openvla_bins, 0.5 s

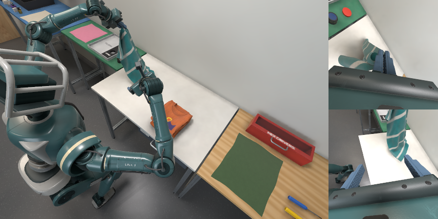R -124 -133 792, -39 -24 89, 75 -65 16, 100. L -238 -485 968, 46 2 89, 87 -23 -45, 4. Base. Camera 1690, 9 -60 -80

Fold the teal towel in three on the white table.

128 128 128 128 128 128 232 128 128 128 128 128 128 0 48 158 128
